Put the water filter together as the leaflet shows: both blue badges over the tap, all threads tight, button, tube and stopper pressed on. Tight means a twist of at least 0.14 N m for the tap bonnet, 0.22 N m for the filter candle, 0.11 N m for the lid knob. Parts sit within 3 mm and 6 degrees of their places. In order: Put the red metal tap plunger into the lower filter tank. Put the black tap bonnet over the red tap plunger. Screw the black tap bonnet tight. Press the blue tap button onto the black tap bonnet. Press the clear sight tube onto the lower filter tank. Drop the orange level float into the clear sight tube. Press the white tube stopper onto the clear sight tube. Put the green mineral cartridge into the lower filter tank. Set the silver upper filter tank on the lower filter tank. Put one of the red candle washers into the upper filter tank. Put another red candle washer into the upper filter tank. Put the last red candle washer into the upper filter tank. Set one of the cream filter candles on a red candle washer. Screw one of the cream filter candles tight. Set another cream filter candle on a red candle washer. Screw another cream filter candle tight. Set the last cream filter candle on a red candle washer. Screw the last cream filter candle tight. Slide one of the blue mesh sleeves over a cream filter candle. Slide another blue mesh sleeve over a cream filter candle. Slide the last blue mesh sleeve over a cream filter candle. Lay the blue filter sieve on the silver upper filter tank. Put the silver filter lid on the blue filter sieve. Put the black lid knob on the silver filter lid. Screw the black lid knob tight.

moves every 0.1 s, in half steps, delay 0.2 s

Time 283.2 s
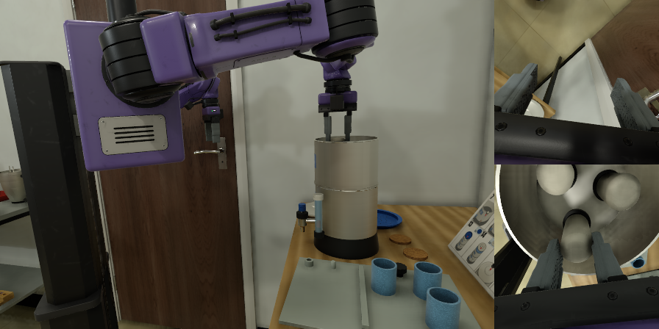C510 R561527439500600500593500464039e536473359 L467528528500600500464500593094e389503535

R499512499
R500510500
R500508500
R500508500
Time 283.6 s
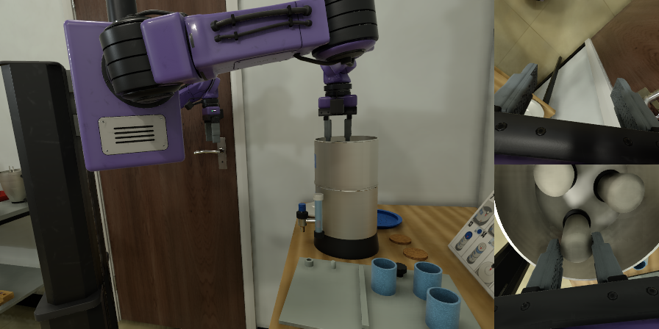C510 R561529439500600500593500464039e536474359 L467528528500600500464500593094e389503535

R500508500
R499510499
R500512500
R500514500
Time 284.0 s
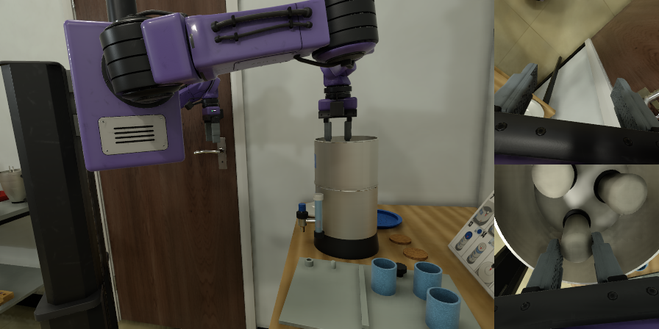C510 R561531440500600500593500464039e536474359 L467528528500600500464500593094e389503535

R500510500
hold
hold
R500502500500518500500
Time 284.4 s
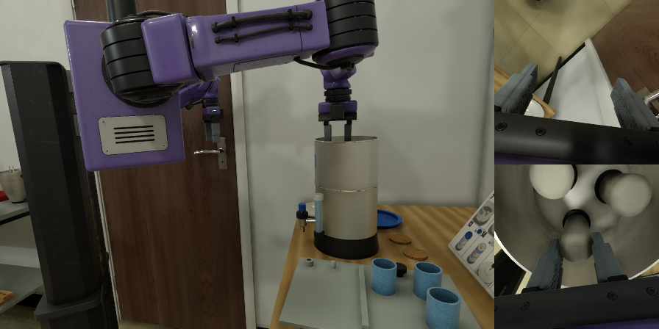C510 R561532439500600500593500463039e536475359 L467528528500600500464500593094e389503535

R500502500500538500500
R500502500500564500500
R500502500500580500500
R500502500500590500500
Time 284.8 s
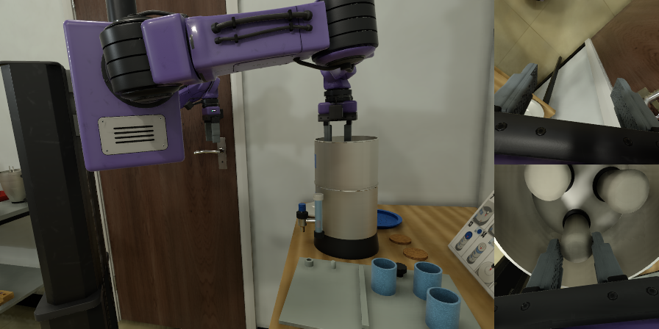C510 R561532439500600500587500451039e537476359 L467528528500600500464500593094e389503535

R500502500500592500500
R500502500500588500500
R500502500500576500500
R500502500500554500500
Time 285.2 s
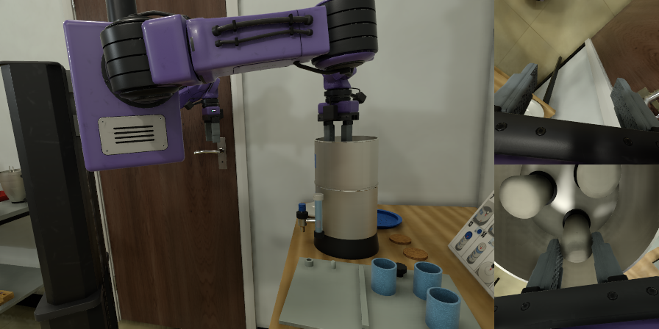C510 R561532439500600500556500417038e537477359 L467528528500600500464500593094e389503535

R500502500500530500514
R500502500500514500507
hold
hold
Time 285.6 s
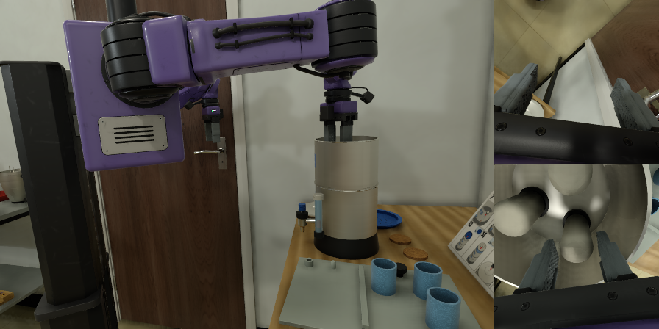C510 R561533440500600500535500406045e537478359 L467528528500600500464500593094e389503535

R499498499
R499488499
R499478499
R500470500
R500470500
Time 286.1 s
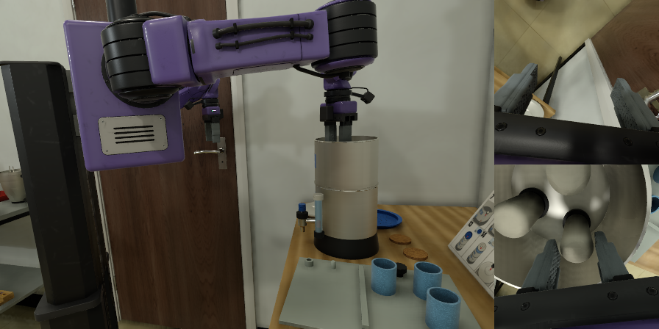C510 R561532439500600500534500406046e537478359 L467528528500600500464500593094e389503535

hold
R500488500500494500492
R500496500500466500500e500500500
R500498500500430500500
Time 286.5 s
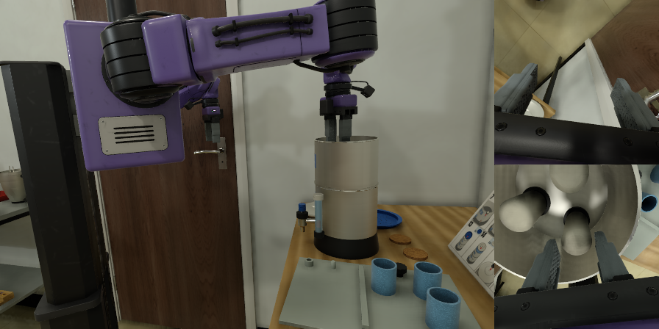C510 R561528439500600500534500406046e537476359 L467528528500600500464500593094e389503535

R500500500500388500500
R500500500500360500500
R499500499500344500500
R500500500500336500500
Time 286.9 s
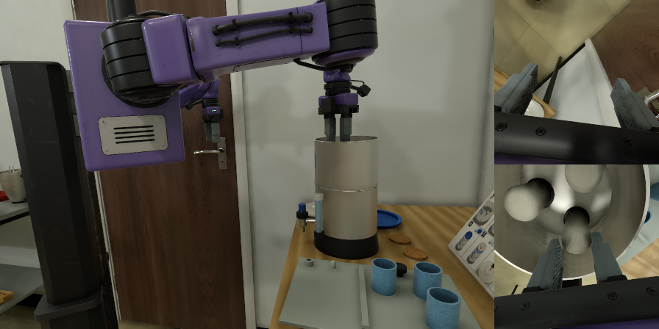C510 R561528439500600500565500424038e536474359 L467528528500600500464500593094e389503535

R500498500500334500500
R500500500500332500500
R500498500500334500500e497486500
R499500499500332500500
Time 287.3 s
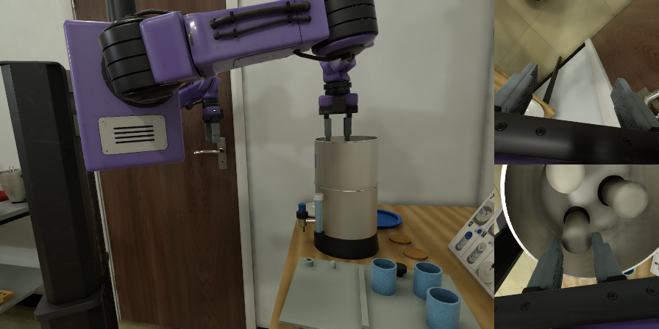C510 R561528439500600500600500499038e536471359 L467528528500600500464500593094e389503535

R500500500500332500500
R500500500500332500500
R500500500499332501500
R500500500499336501492
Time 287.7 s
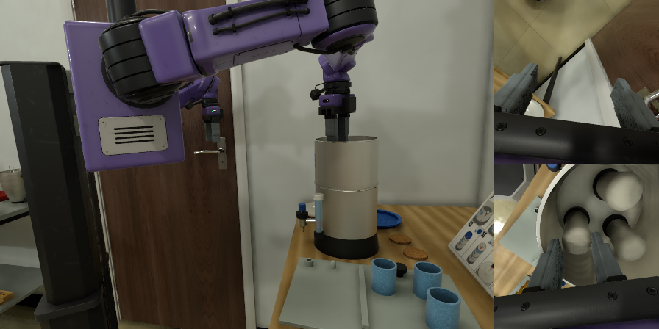C510 R561528440500600500565500576038e535468359 L467528528500600500464500593094e389503535

R500498500500348500500
R500500500500368500500
R501506499500408500500
R500514497
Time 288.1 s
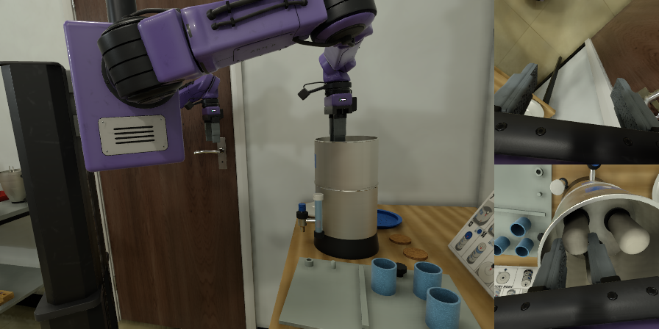C510 R561528440500600500486500599030e535466360 L467528528500600500464500593094e389503535

R499518499500478500500
R500516500500498500500
R500512500500530500500
R500512500500568500497
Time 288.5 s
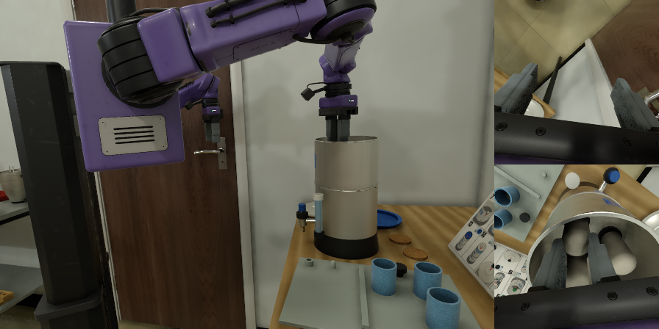C510 R561529439500600500457500590030e535466360 L467528528500600500464500593094e389503535

R500512500499608501509e506520497
R500512500500636503500
R500512500501654501500
R500512500501662501500
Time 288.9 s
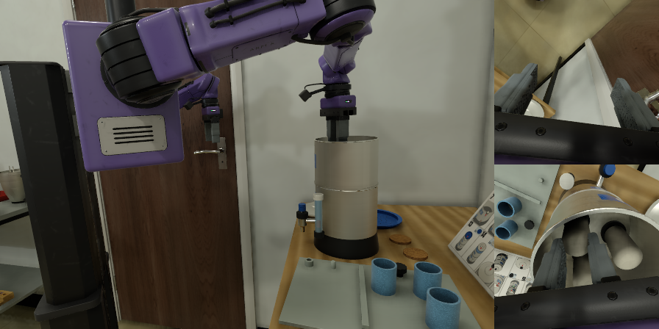C510 R561529439501600500488500599030e535467360 L466528528500600500464500593094e389503535

R500512500501666501500
R500512500501666501500
R500512500501666501500
R500512500500666500500e506528497
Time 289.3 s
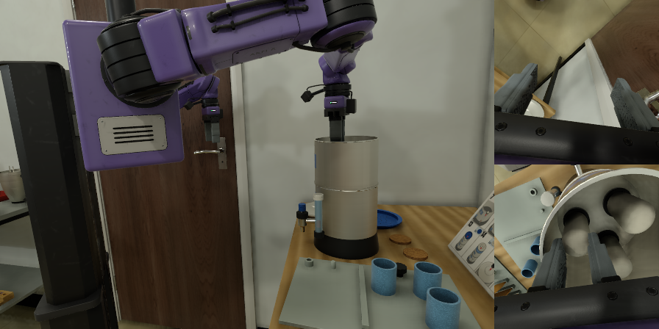C510 R561529440500600500565500576030e536470360 L466528528500600500464500593094e389503535

R499512499499666501500
R499512499499666501500
R499512499500666503500
R499512499501666501500
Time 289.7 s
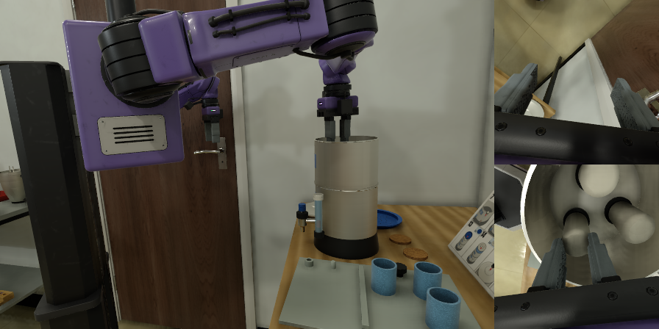C510 R561529440501600500600499501030e536473359 L466528528500600500464500593094e389503535

R499512499501666501500
R499512499500666503500
R499512499500666503500e503534500
R499512499500666503500e503536503
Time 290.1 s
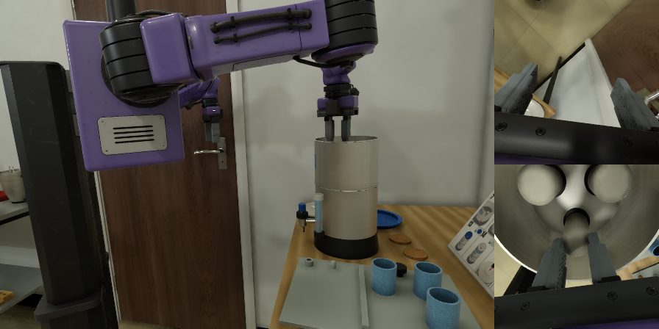C510 R561529440501600501566500425030e537476359 L467528528500600500464500593094e389503535

R499512499500666503500e503538503
R497512500501666501500e503538503
R497512500501666501500
R497512500501666501500
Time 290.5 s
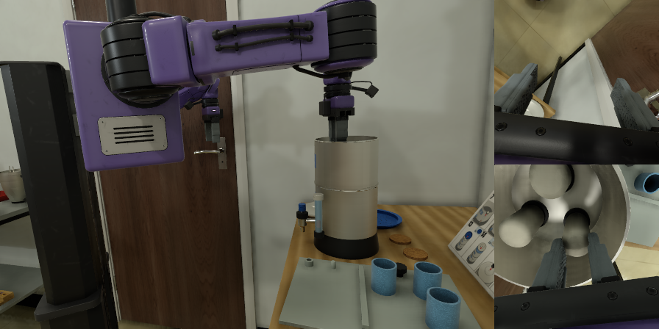C510 R561529439501600500487500401030e537480359 L467528528500600500464500593094e389503535

R497512500501666501500
R499512501500666503500
R499512501500666503500
R499512501500662503500
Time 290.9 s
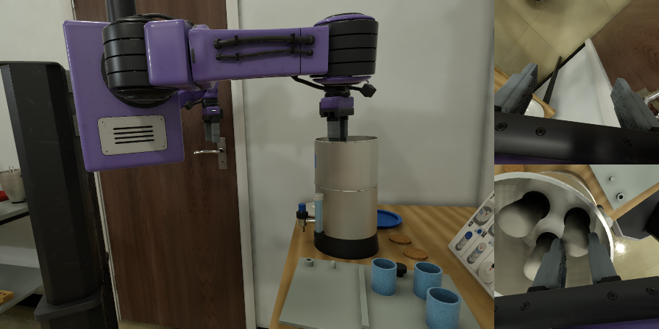C510 R561529439501600501417501445030e537485359 L467528528500600500464500593094e389503535

R500512500500652503500
R500512500499632501500
R500512500499594501500
R500510500499554501515
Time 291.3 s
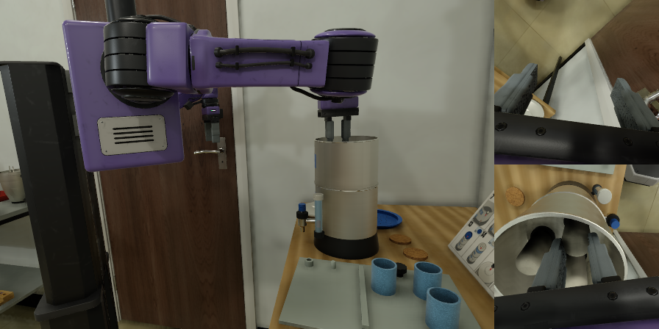C510 R561529439501600500403501524030e537489360 L466528528500600500464500593094e389503535

R500500500501524501513
R500492500
R500480500
hold
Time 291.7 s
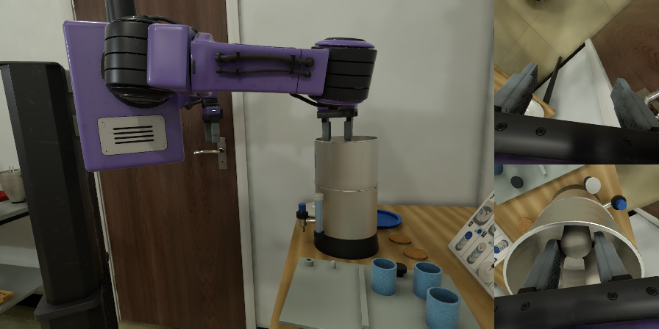C510 R561530439500600500415500552043e536490361 L467528528500600500464500593094e389503535

hold
hold
hold
hold
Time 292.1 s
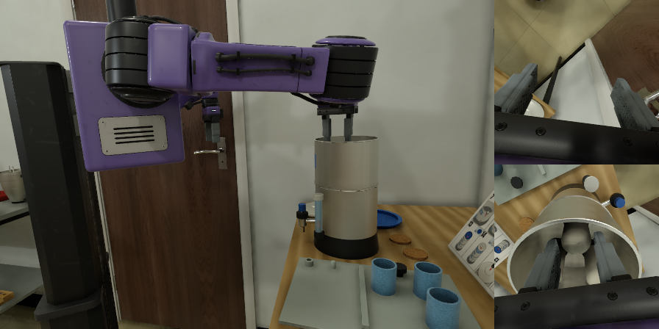C510 R561528439500600500415500553043e537489360 L467528528500600500464500593094e389503535

hold
hold
R500500500500468500494
R500500500500434500500
R500500500499394499500
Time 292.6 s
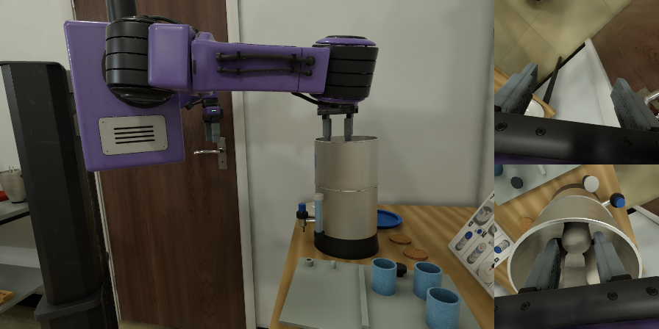C510 R561528439500600500415500553043e537489360 L467528528500600500464500593094e389503535

R500498500500368500500
R500500500499352499500e501474499
R500500500500344500500
R500500500500342500500
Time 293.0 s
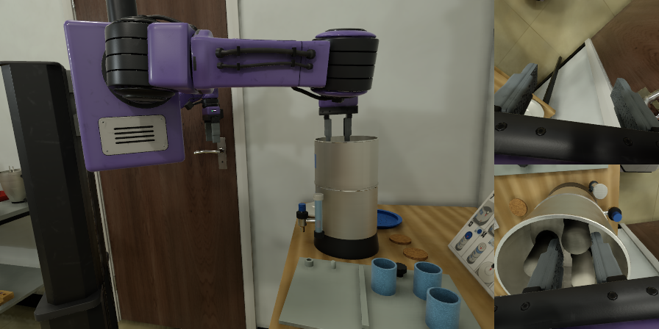C510 R561528439500600500400500503037e537485360 L467528528500600500464500593094e389503535

R500500500500342500500
R500500500500342500500
R500498500500342500500
R500498500500342500500
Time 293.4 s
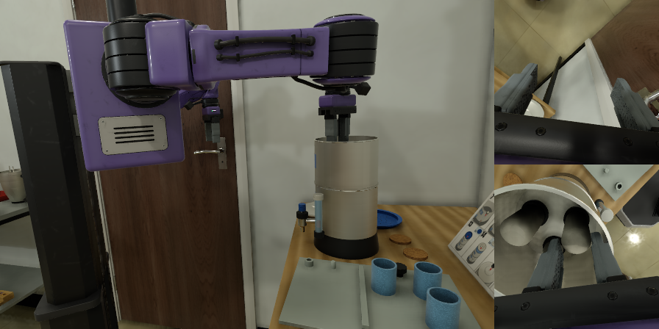C510 R561528440500600500430500429037e537481359 L467528528500600500464500593094e389503535

R500498500500342500500
R500500500500342500500
R500500500500340500500e499482499
R501500499500340500500
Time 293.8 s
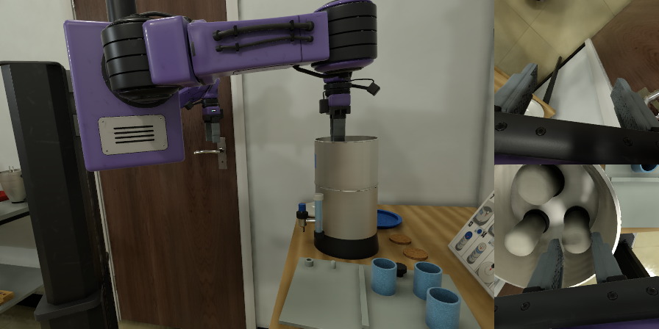C510 R561528440500600500505500400037e537477359 L467528528500600500464500593094e389503535

R500500500500340500500
R500500500500342500500
R500500500500342500500
R499500499500342500500
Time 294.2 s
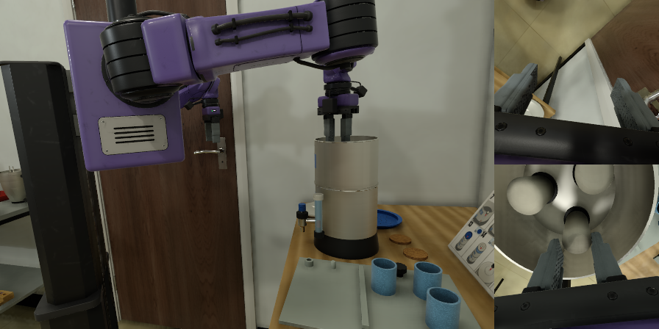C510 R561528440500600500577500437037e536474359 L467528528500600500464500593094e389503535

R499498499500342500500
R499498499500340500500
R500498500500340500500
R500500500500340500500e499488501
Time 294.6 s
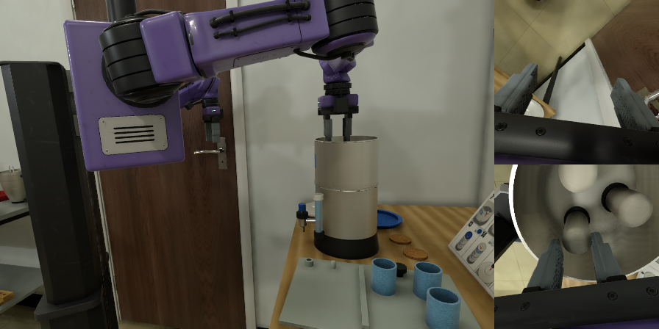C510 R561528439500600500599500514037e536470359 L467528528500600500464500593094e389503535

R500500500500342500500
R501502499499342501500
R501500499499344501492
R500500500500354500500
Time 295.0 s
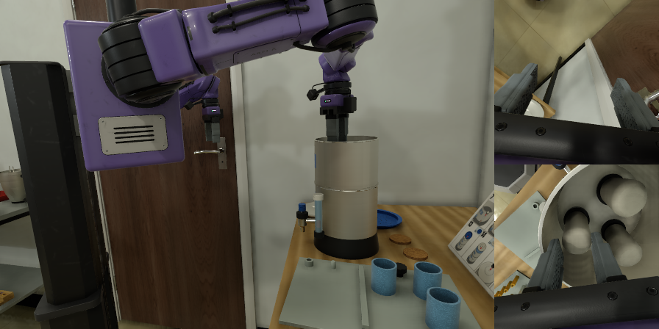C510 R561528440500600500556500583037e535468359 L467528528500600500464500593094e389503535

R500500500500374500500
R500506500500412500500
R500512500
R500516500
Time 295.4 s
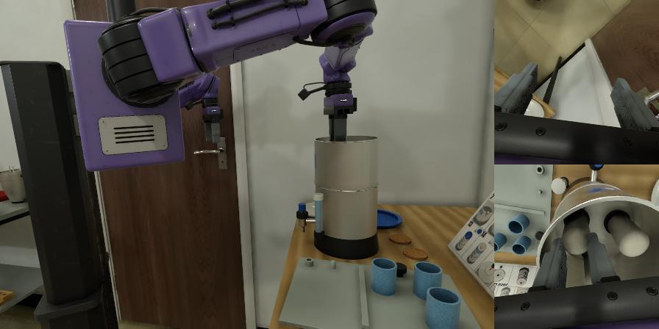C510 R561528440500600500485500599029e535466360 L467528528500600500464500593094e389503535

R500516500500500500500
R500514500500532500500
R500514500500568500500
R500514500501608501500
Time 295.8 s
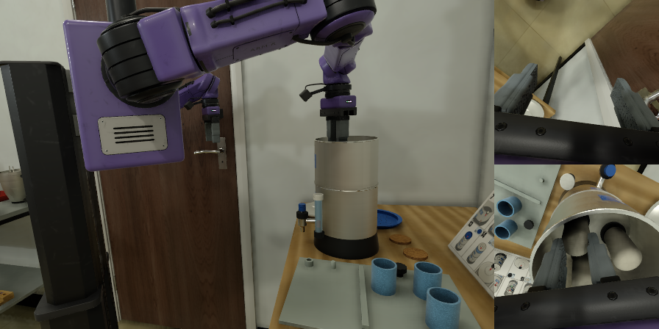C510 R561529440500600500472500596029e535466360 L466528528500600500464500593094e389503535

R500514500501636501500e506524494
R499514499501654501500e506528494
R499514499501662501500
R499514499501666501500
